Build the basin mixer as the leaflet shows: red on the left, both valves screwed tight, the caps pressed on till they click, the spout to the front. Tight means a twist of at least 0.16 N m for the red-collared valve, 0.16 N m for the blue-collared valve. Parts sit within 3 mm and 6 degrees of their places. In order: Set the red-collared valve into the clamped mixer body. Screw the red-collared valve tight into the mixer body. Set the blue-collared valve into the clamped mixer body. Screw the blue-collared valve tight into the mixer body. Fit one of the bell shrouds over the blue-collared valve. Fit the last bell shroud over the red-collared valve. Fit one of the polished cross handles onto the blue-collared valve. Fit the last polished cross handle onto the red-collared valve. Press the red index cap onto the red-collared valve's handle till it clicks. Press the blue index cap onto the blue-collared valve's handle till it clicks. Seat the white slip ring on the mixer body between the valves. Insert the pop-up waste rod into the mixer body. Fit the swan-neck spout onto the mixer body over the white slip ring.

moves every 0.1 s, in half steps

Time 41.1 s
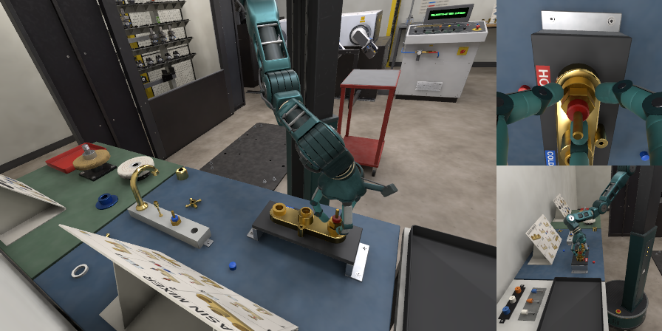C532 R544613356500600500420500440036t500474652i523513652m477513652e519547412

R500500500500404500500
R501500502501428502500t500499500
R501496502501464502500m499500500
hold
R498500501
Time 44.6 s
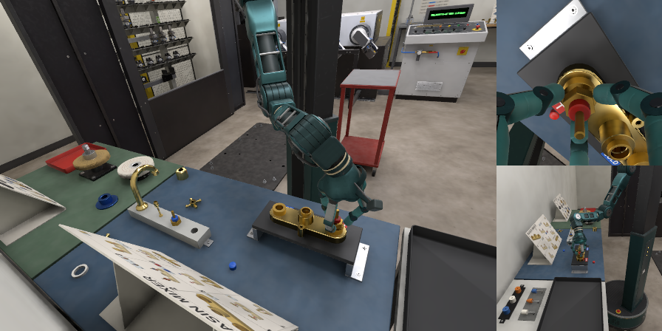C532 R544613357500600500400500506032t500475652i521512651m479512652e516557424

R500498500500450500500t500499500i502501501
R500500500500482500500t500498500m498501500
Ri502501501
Rt500499501
hold
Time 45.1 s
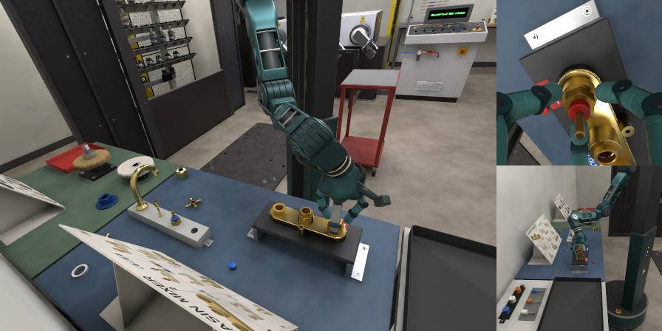C532 R544613357500600500400500491037t500473652i523513652m477513652e517554420

hold
R500500500500508500500t500505500i495497500m504498501
R498500501500514500500t500510499i491495500m509495500
R498500501500518500500t500504499i496498499m503498499
R500500500500520500500t500510496i488493494m512493494
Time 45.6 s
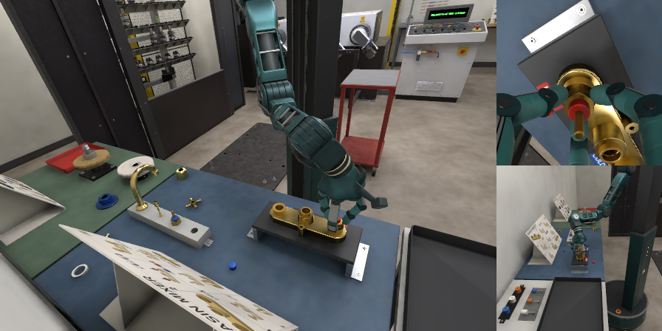C532 R544613357500600500400500502026t500478652i518511652m481511652e516556422

R500500500500526500500t500516493i481489489m519489489
R500498500500534500500t500518491i478488487m522487487
R500498500500542500500m521488488
R500498500498544501500
R500498500498528501500
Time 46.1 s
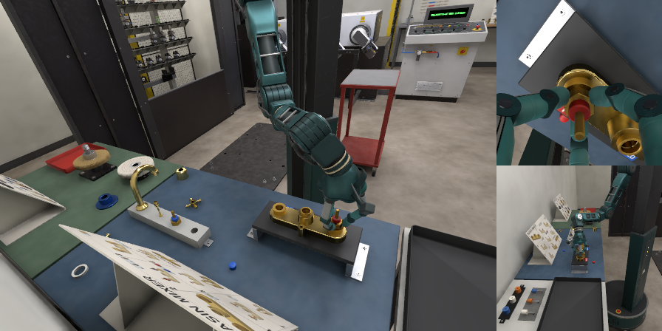C532 R544613357499600500406499534022t500481651i517510651m483510651e516559427

Rt500517492
hold
hold
hold
R500498500500496500500t500513494i484490491m517490491
R500498500500490500500t500505498i494497497m506497497
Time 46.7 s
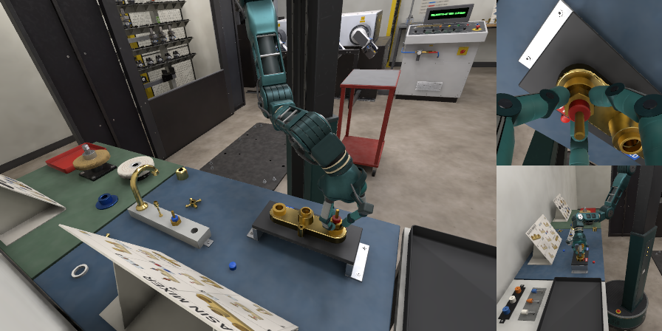C532 R544613357499600500406499533023t500480652i517510651m482510651e517559428

R500498500500486500500t500499500i501500500m499500500
R500498500500486500500t500499500m499501500
Rt500498500i501501500m499501500
Rt500498500i502501500m499501500
Rt500497500i503502500m497501500
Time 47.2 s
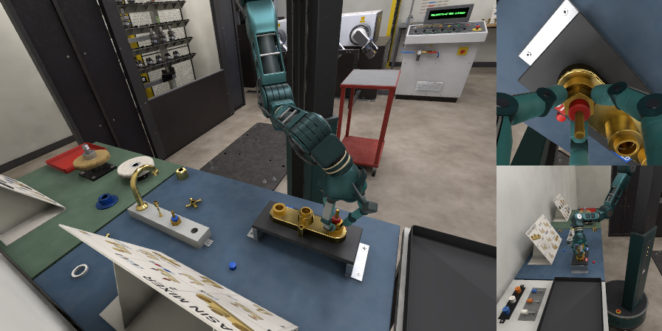C532 R544613357499600500404500526029t500477652i519511652m480512652e517559426

hold
Rt500500501i500500501m500500501
R500500500500502500500t500504501i497498501m506497501
R500500500500508500500t500504500m508495500
R498500501500510500500t500506500i495497500m505497500
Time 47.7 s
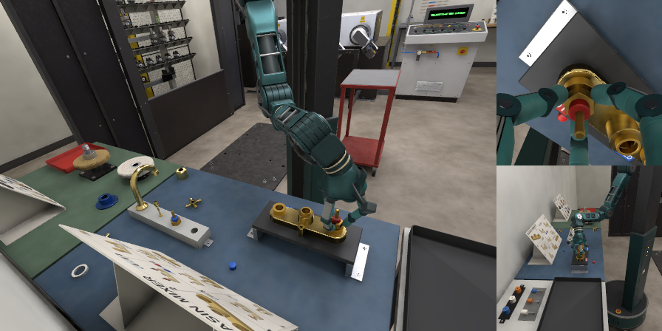C532 R544613357500600500405500530026t500479653i519511653m481511654e517559427

R500500500500510500500t500501500i495497500m500500499
R500500500500516500500t500506497i492496496m509495495
R500502500500524500500t500514493i484491490m519489489
R501500502500532500500t500516492i481489488m522487488
R500498500500540500500
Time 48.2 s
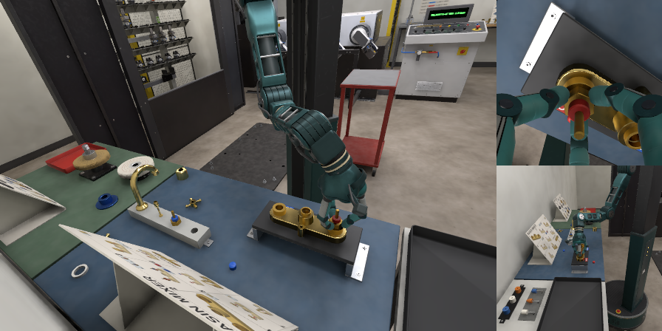C532 R544613357500600500413499549023t500480652i517510652m483510652e517560429

R500498500499532498500m520488489
hold
R500498500498504501500
hold
hold
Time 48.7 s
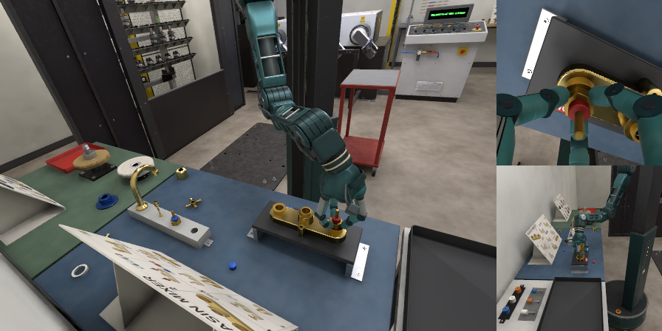C532 R544613357500600500419500558023t500480652i517510652m483510652e517562432

hold
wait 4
R500496500500496500500t500510496i488493494m513492494
R500496500500490500500t500502499i497498499m503498499
R500498500500488500500t500499500i501500500m499500500
R500498500500482500500t500499500i501501500m499501500
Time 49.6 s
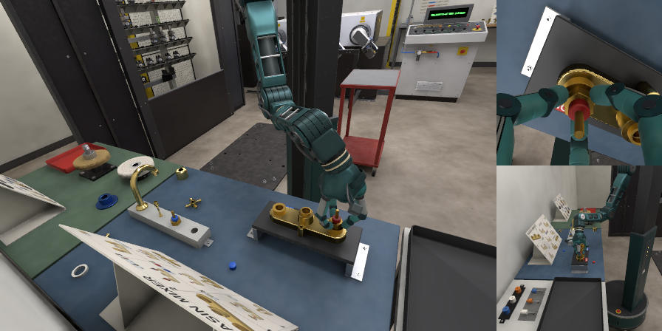C532 R544613357500600500415500552026t500479653i518511653m481511653e517561431

R498498501500446500500t500498499i501501499m499501499
R498500501500408500500t500498499i502501499m499501499
R500502500500390500500t500495500i505503500m496502500
R502500499503390500500t500495500i505503500m496502500
R500500500503408500500t500495500m497502500
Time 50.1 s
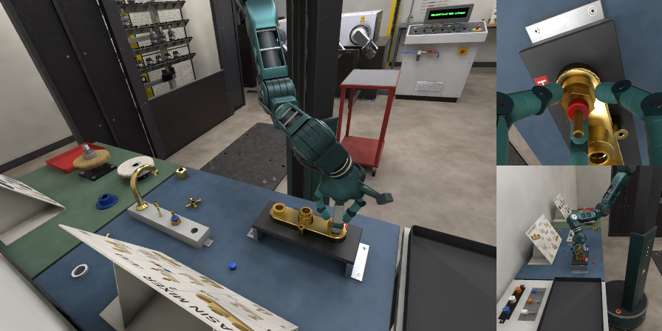C532 R544613357499600500404499471037t500473652i523513652m477513653e517553419

R501498502502432499500t500499500i501501500
R501498502500462500500
R500498500
hold
hold
hold
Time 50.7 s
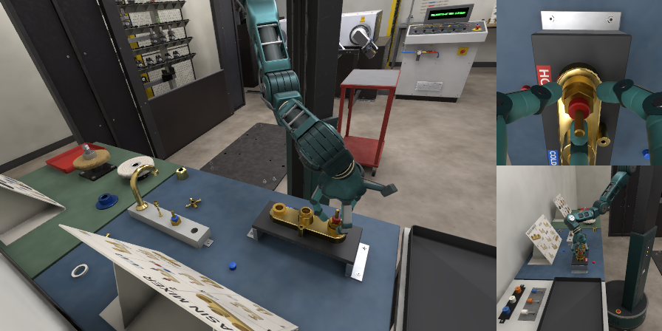C532 R544613357499600500413499450039t500472652i524514652m476514653e519547413

hold
hold
R500502500
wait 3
Rt500505500i495497500m505497500
R500498500500504500500t500511500i491495500m510494500
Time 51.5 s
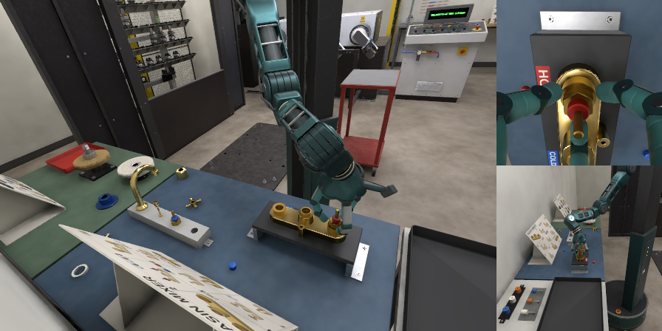C532 R544613357499600500413499450037t500473652i523513652m477514653e519547413

R500498500500506500500t500504500i497498500m503498500
R500500500500516500500t500506498i492495497m508495497
R500502500500552500500t500511494i486492492m515491491
R500500500500588500500t500518491i478487487m523487486
R500498500499590498500t500514493i483490490m519489489
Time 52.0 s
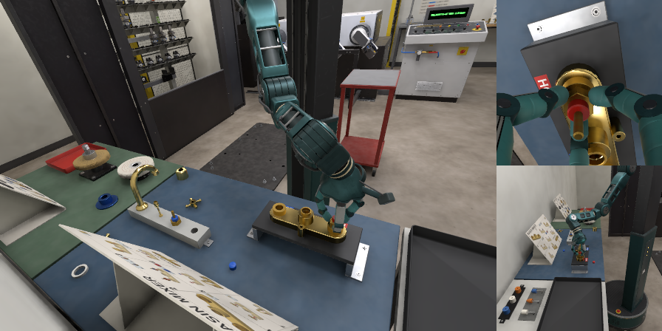C532 R544613357499600501401499485023t500480651i516509651m482510652e517553419

R500498500499576498500t500515492i482490489m520488488
R501498502497560500500t500514494i484491491m518489490
R501498502498548501500t500512494i485491491m517490490
R501498502500528500500
Rt500515493i482490490m519489489
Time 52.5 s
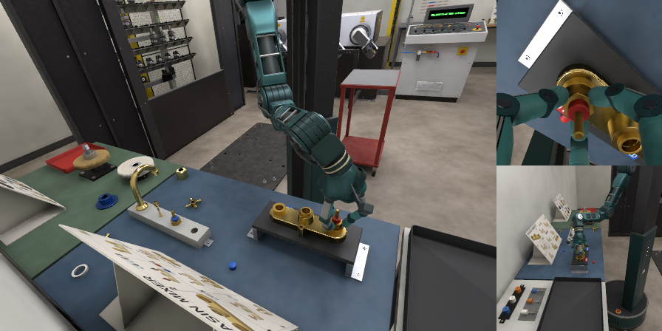C532 R544613357500600500406499535023t500480651i517510651m482510652e517559428

Rt500517492i480488488m521487487
Rt500515493i482489489m520488488
Rt500509496i489493494m513492493
R500498500500496500500t500503499i496498498m504497498
R500498500500490500500t500499500i501500500m499500500
R500498500500484500500t500499500
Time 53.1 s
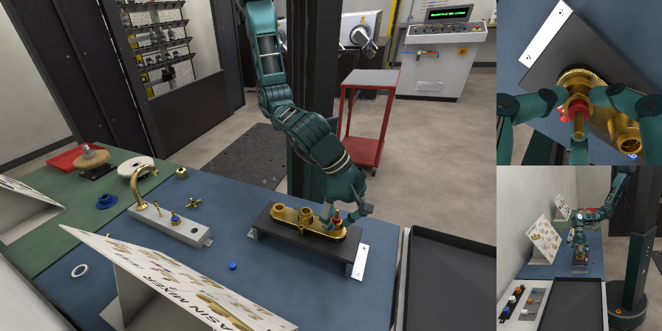C532 R544613357500600500405500532025t500479652i518510651m481511652e516559427

R500498500500482500500t500498500i501501500m499501500
R500500500500486500500t500498500i501501500m498501500
Rt500497500i502501500m497501500
Rt500498500
Ri503501500m498501500
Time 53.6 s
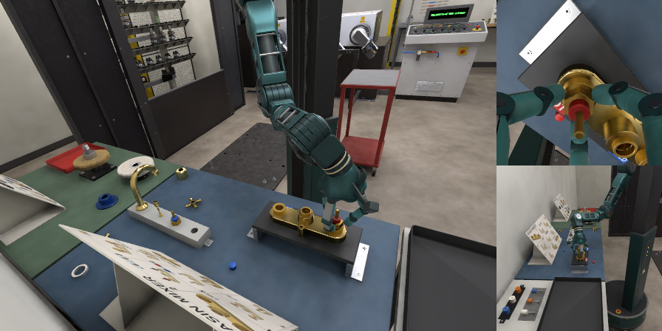C532 R544613357500600500403500523032t500475652i520512652m478513652e516558426

R500500500500502500500t500502501i499499501m502499501
R500500500500506500500t500507501i497498501m506496501
R501500502500510500500t500504500m504498500
R501498502500514500500t500506500i495497500m506497500
R500500500500518500500t500502499i498499499m503498498
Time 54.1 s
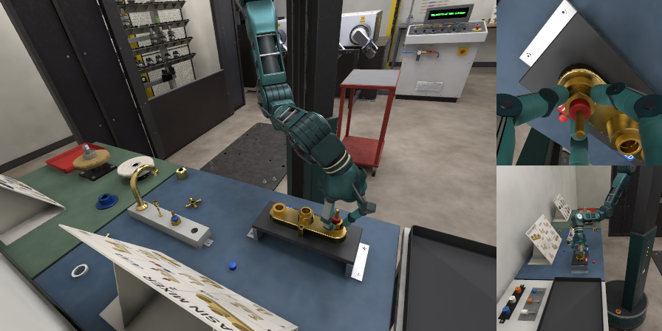C532 R544613357500600500405500531026t500480653i518511653m481511654e516559427

R500500500500522500500t500510496i489493494m513493494
R500500500500528500500t500517491i479488487m523487486
R500500500500536500500t500522488i473485482m529484481
R500498500498540501500t500516492i480489489m521488488
R500498500498528501500t500515493i482489490
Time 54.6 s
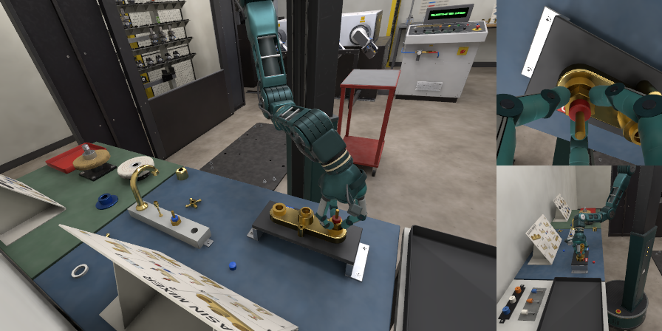C532 R544613357499600500418499557022t500481652i517510652m482510653e517561431

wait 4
R500496500
hold
hold
R498496501499496498500t500508497i490494495m511494495
R498496501499490498500t500499500i499500500m501500500
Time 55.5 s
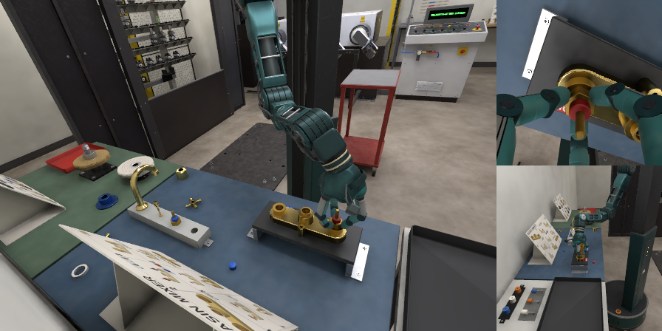C532 R544613357500600500418500558023t500481652i517510652m482510653e517562431

R500496500500490500500i501500500m499500500
R500498500500490500500t500499500i501501500m499501500
Rt500499499i502501499m499501499
Rt500497499i502501499m498501499
Rt500494500i505503500m495503499
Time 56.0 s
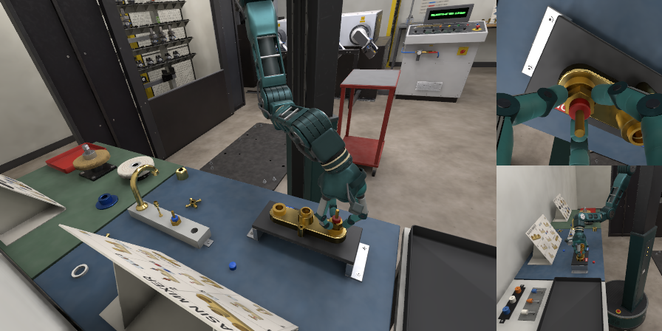C532 R544613357500600500415500552029t500478652i520511652m480512653e517561431

Ri504502501m496502500
hold
hold
hold
R500502503
hold
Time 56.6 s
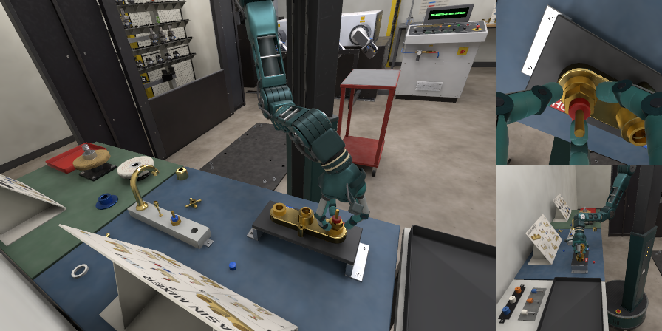C532 R544613357500600500415500552038t500473652i523514653m476514653e517561431

hold
hold
R500498500500508500500t500506500i494497500m505497500
R500498500500514500500t500511500i490494500m510494500
R500500500500514500500t500504499i495497498m505497498
R500500500500512500500t500510496i486492493m513492494
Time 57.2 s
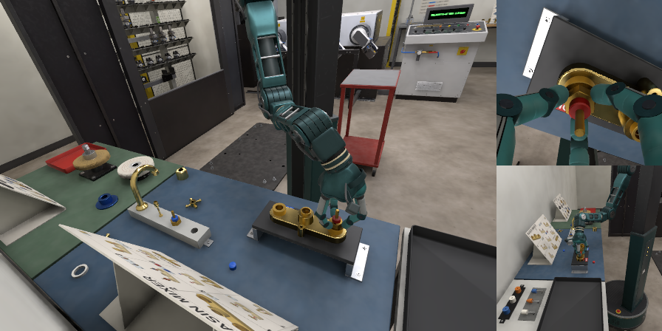C532 R544613357500600500419500559025t500479653i518511654m482511653e517562432

R500500500500518500500t500516491i478487486m520488487
R500500500500526500500t500515493i481489489m518490490
R500498500500536500500
R500498500500540500500t500513494m517490491
R500498500498528501500
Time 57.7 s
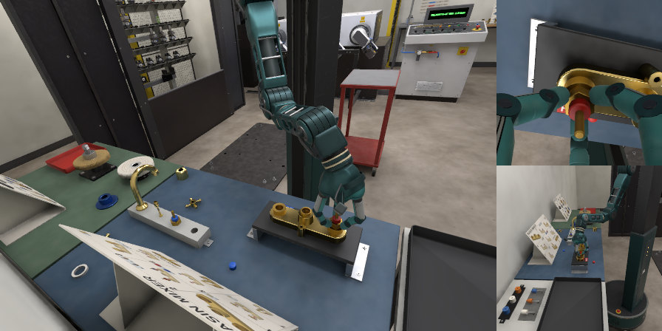C532 R544613357500600500437500578023t500480652i517510652m483510651e518563434

hold
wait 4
R500496500
hold
hold
R500496500500496500500t500507497i491494495m509495496
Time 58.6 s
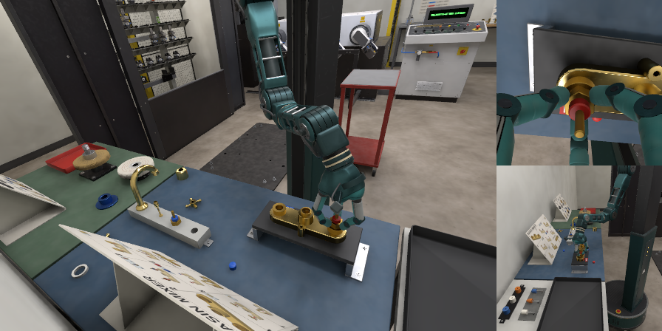C532 R544613357499600500440500580023t500480652i517510652m483510652e518563435

R500496500500490500500t500499500i499500500m501500500
R500496500500488500500i501500500m499500500
R500498500500482500500t500499500i501501500m499501500
R500500500500446500500t500498499i501501499m499501499
R498500501503408500500t500497499i502501499m498501499
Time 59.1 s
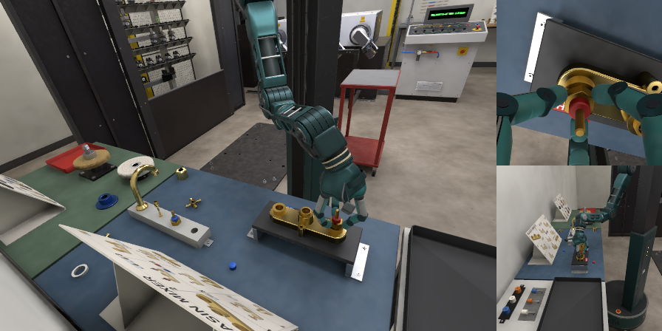C532 R544613357499600500418500558029t500477651i520512652m481511652e517562433

R499500498503390500500t500496500i503502500m497502500
R499500498502390499500
R500500500500408497500
R500498500502432499500i501501500
R501498502500462500500m499501500
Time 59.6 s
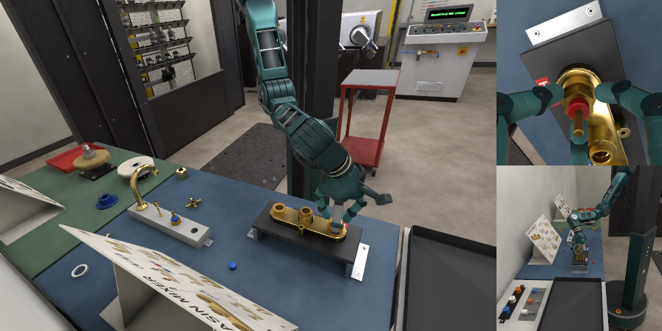C532 R544612357500600500402500481035t500474652i523513652m478513652e517553419

Rt500499500
hold
Rt500499500
R499500498t500499501m499500501
hold
R500500500500502500500t500504500i496497500m504498500
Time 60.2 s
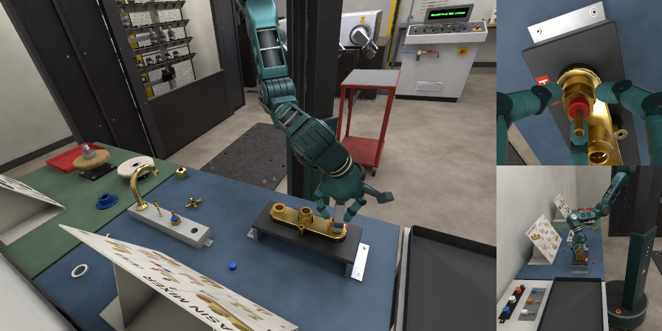C532 R544612357500600500402500479037t500473652i523513652m476514653e517553418

R500502500500506500500t500510500i491495500m509495500
R500502500500512500500t500503499i497498499m504498499
R500500500500516500500t500509497i489494495m512493495
R500500500500522500500t500514493i483490490m519489489
R502500499500526500500
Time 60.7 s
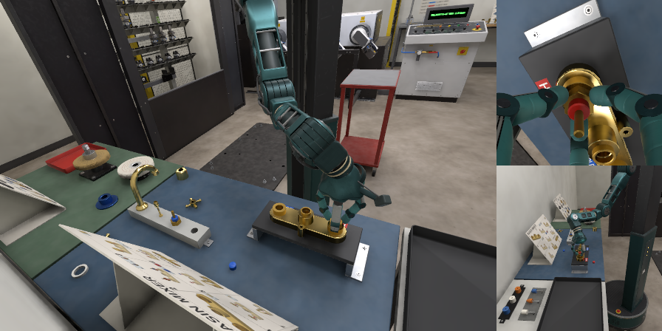C532 R544613357500600500400500491023t500480651i517510651m482510652e517554420

R502498499500532500500
R500498500500538500500
R502498499499534498500t500513493i483490490m519489489
R502498499497518500500t500512494i484491491m517490490
hold
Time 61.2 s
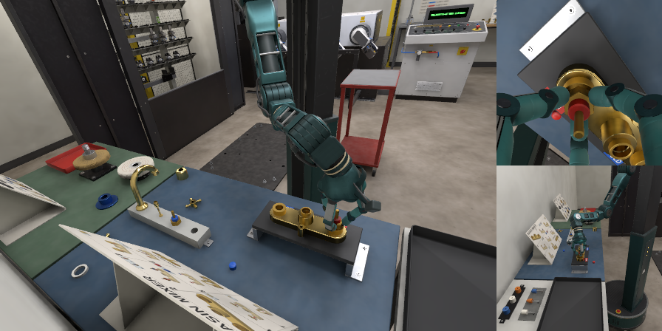C532 R544613357500600500402500517023t500480651i517510651m482510652e516558425

R502498499500500500500t500514493i482490489m520488488
Rt500516492i480488487m522487486
Rt500518491i477487486m524486484
R502498499500498500500t500509496i488493494m513492493
R502498499500492500500t500499500i500500501m500500501
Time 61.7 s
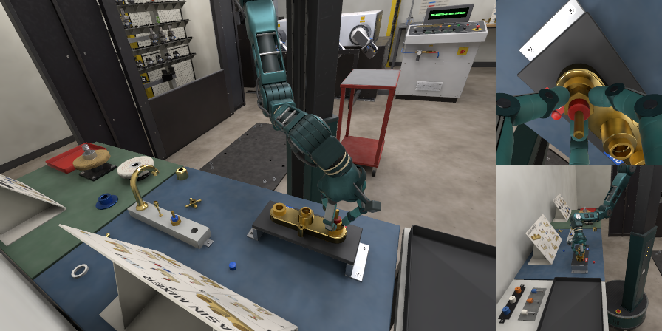C532 R544613357500600500401500517023t500480651i517510651m482510652e516557425

R500498500500488500500i501501500m499500500
R500498500500488500500t500498500i501501500m499501500
R502500499500492500500t500498499i501501499m499501499
Rt500498500i502501500m498501500
R498500501500498500500i502501500m498501499
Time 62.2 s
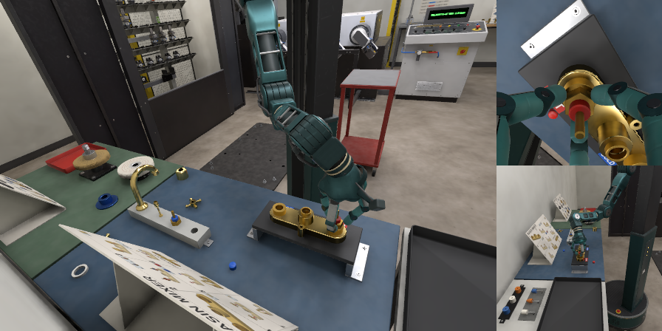C532 R545613356500600500400500510030t500477651i519511651m479512652e517556423

hold
Rt500499500i502501500
R500500500t500498501i502501501m498501501
Rt500497501i502501501
R500502500i502501501
R500502500
hold
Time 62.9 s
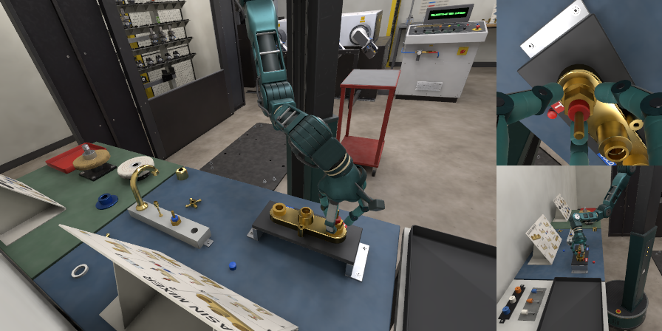C532 R544613356500600500400500509037t500473652i523513653m477513652e516556423

Rt500499500
hold
Rt500502500i497498500m502499500
R500500500500504500500t500508500i492496500m507496500
R500500500500510500500t500503500i497498499m503498499
R500500503500514500500t500508497i489494495m512493495
R500500500500518500500t500514493i482489489m520489489
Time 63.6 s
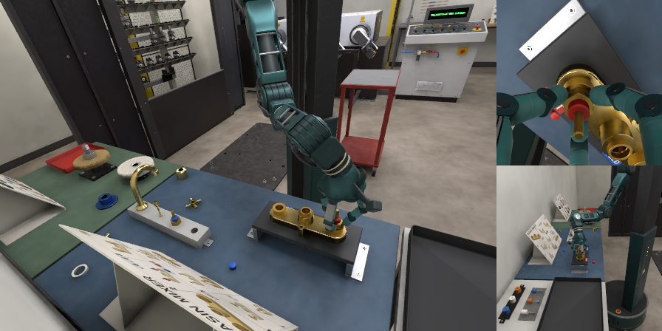C532 R544613357500600500401500517024t500479651i517510651m482511652e516557424

R500500500500522500500t500511495i485491492m516491492
R502498499500528500500t500511495i485491492m516491492
R502498499498536501500t500512495i483490491m518490491
R502498499497540500500m518490490
R502498499499526498500t500514493i481489488m521488488
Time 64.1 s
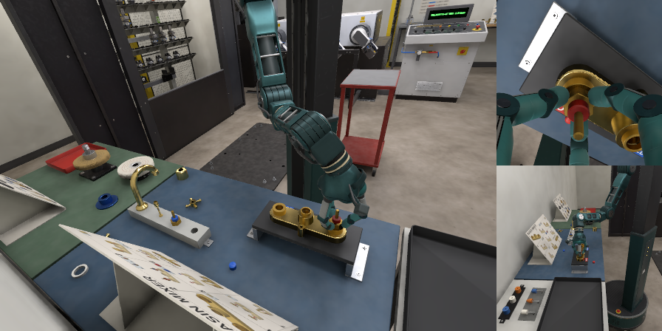C532 R544613357500600500410500545023t500480651i516509651m482510651e517560429

R502498499500510500500t500516492i478487486m523487486
Rt500518491i476486485m525486485
hold
Rt500513494i482490490m519489490
R502498499499496498500t500504498i494496497m507496497
R502498499500490500500t500499500i501500500m499500500
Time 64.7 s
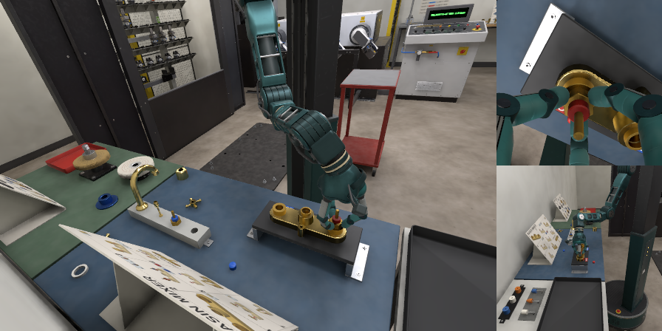C532 R544613357500600500411500545023t500480651i516509651m482510652e517560429

R502498499500488500500t500499500
R502500499500488500500t500498500i501501500m499501500
R500500500500492500500t500498500i501501500m499501500
Rt500497500i502501499m498501499
Rt500499500
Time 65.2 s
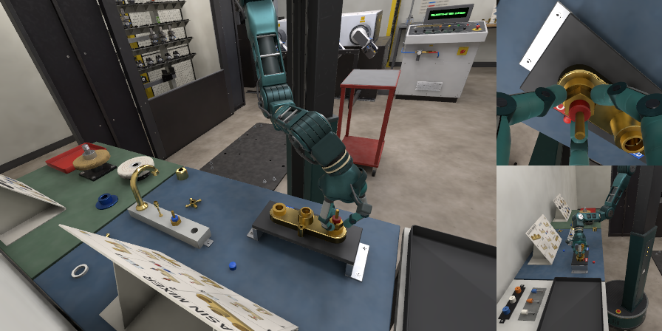C532 R544613356500600500408500538030t500476651i519511651m479512652e517560428

hold
Rt500500501i500500501m501499501
R500500503500504500500t500506501i495497501m506496501
R500498503500510500500t500500501i500500501m501500500
R500498503500516500500t500508497i490494496m510494495
R500500500500518500500t500515492i481489489m519489489
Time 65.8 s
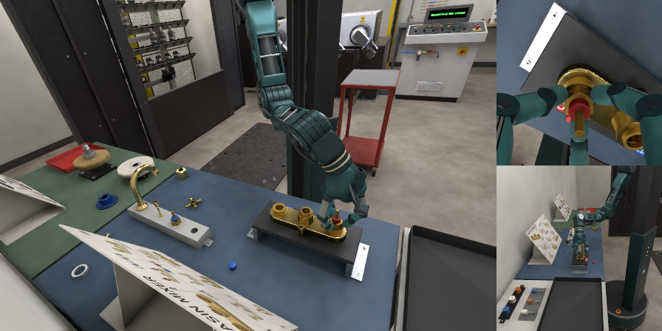C532 R544613357500600500410500544026t500479652i518511652m481511652e517560429

R500500500500522500500t500520490i475486484m524486485
R500498500500528500500
R500498500500536500500
R500498500500540500500
R500498500497526500500
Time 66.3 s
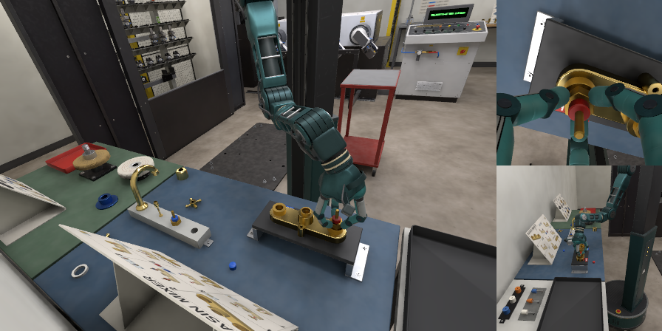C532 R544613357500600501426499568022t500481651i517510651m483510651e517562432

R501498502497510500500
hold
hold
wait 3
R501496502
hold
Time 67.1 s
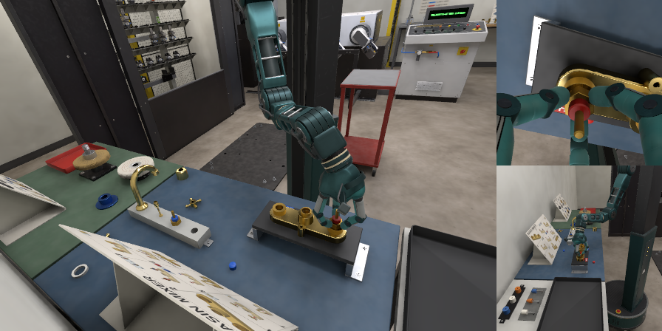C532 R544613357500600499429500571022t500481651i517510651m483510651e517563434

hold
R501496502500496500500t500509496i488493494m512493494
R501496502500490500500t500499500i499500500m501500500
R501496502500488500500i501500500m499500500
R501498502500488500500t500499500i501501500m499501500
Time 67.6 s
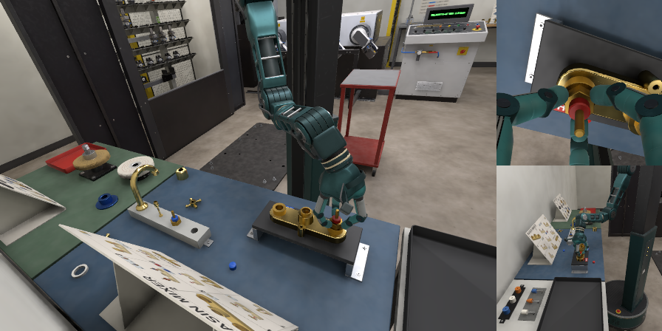C532 R544613357500600500425500567026t500479652i519511652m481511651e517562433

Rt500498499i501501499m498501499
Rt500497500i501501499m498501500
Rm498501500
hold
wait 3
R497502500t500499500i502501500m499501500
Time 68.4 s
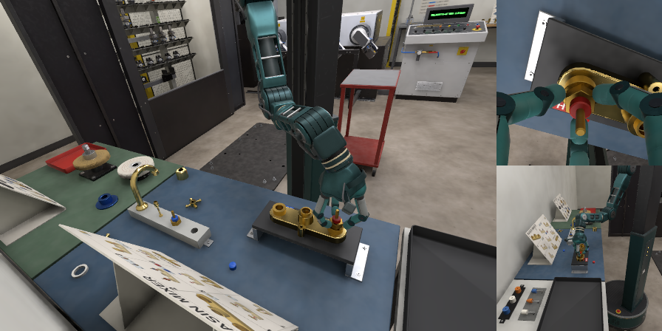C532 R544613357500600500423500564031t500476651i521512651m479512651e517562433

Rt500498501i502501501m498501501
Rt500498501i502501501
Rt500498501i502501501m498501501
hold
R500500500500502500500t500505500i496498500m504498500
R500500500500508500500t500511500i491495500m509495500
